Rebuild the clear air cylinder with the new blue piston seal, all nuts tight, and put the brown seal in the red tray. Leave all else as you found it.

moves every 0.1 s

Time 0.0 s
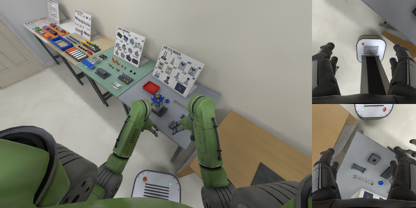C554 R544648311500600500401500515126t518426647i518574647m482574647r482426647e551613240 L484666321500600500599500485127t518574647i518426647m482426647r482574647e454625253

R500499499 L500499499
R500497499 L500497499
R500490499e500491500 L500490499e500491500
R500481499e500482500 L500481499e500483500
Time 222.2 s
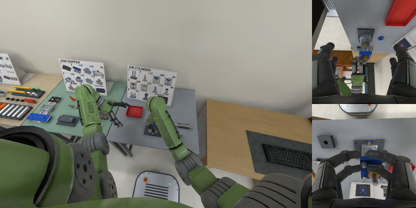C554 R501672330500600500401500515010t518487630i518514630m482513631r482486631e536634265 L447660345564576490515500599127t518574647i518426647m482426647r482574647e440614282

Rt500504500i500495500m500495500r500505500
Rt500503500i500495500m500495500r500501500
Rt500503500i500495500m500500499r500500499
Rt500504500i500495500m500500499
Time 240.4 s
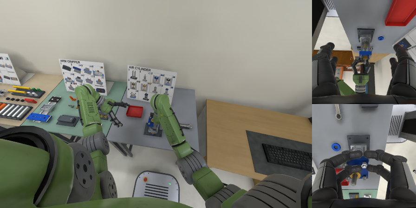C554 R506672333500600500485500401007t518488630i518510629m482513631r482487630e538629266 L447660345564576490515500599127t518574647i518426647m482426647r482574647e440614282

hold
Rm500501500
R500500498500503500500
R500500496500517500500
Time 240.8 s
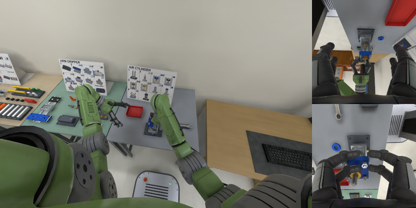C554 R506672333500600500485500401015t518485631i518516631m482516631r482484630e538630265 L447660345564576490515500599127t518574647i518426647m482426647r482574647e440614282

R499500494500533500500
R499500492500542500500
R497500492500544500500
R497500494500544500500
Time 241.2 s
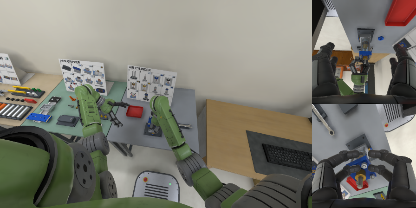C554 R505672331500600500442500419015t518485631i518516631m482516631r482484630e538632264 L447660345564576490515500599127t518574647i518426647m482426647r482574647e440614282

R496499495499544500500
R495499496499543500500
R494500497500543500500
R494500498500544501500
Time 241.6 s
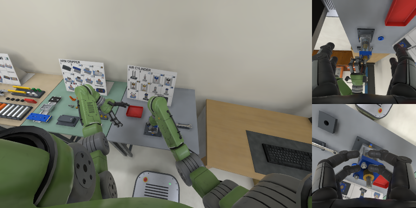C554 R503672330500600500405500468015t518485631i518516631m482516631r482484630e537634265 L447660345564576490515500599127t518574647i518426647m482426647r482574647e440614282

R495500498500541501500
R497499499500526500500
R499499499500510500500
hold
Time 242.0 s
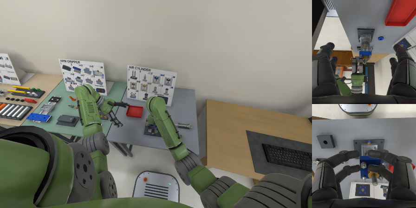C554 R501672330500600500401500515015t518485631i518516631m482516631r482484630e536635265 L447660345564576490515500599127t518574647i518426647m482426647r482574647e440614282

hold
Rt500503500i500497500m500497500r500503500
Rt500505500i500495500m500495500r500505500
Rt500505500i500495500m500495500
Rt500504500i500495500m500495500r500502500
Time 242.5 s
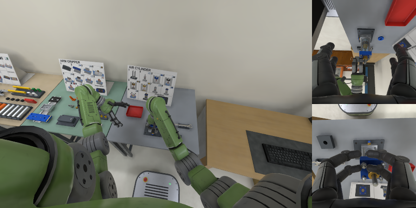C554 R501672330499600500401499515008t518488631i518513631m482513631r482487631e536635265 L447660345564576490515500599127t518574647i518426647m482426647r482574647e440614282

Rt500503500i500495500m500498500r500499500
Rt500503500i500495500m500500499
Rt500504500i500495500
Rt500504500
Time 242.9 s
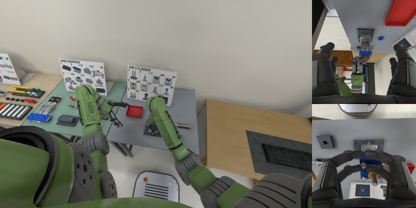C554 R501672330499600500401499515000t518492631i518507631m482512631r482486631e536635265 L447660345564576490515500599127t518574647i518426647m482426647r482574647e440614282

Rt500501498i500496497m500496498r500505498
Rt500501497i500495496m500494497r500506497
Rt500502497i500494496m500493498r500507497
hold
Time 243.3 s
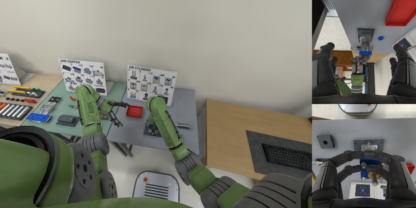C554 R501672330499600500401499515000t518493630i518505630m482511630r482487630e536635265 L447660345564576490515500599127t518574647i518426647m482426647r482574647e440614282

R501500499500497500500i500494497m500493497r500507497
R504500499500483500500t500504499i500494497m500492497r500508497
R506500499500467500500t500505498i500493496m500492496r500509496
R508500499500458500500i500493496m500491496
